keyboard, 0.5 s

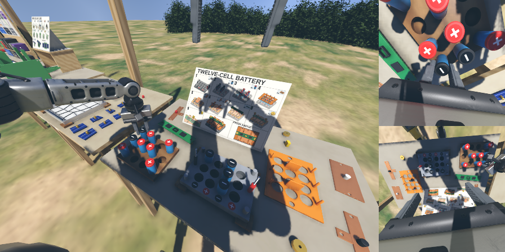R 70 26 272, 0 100 0, -93 0 36, 110. L -213 397 424, 0 100 0, -97 0 -25, 32. Base. Head 12 41. Camera 460, 0 65 76, 100 0 0

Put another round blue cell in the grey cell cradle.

L> r28 x11
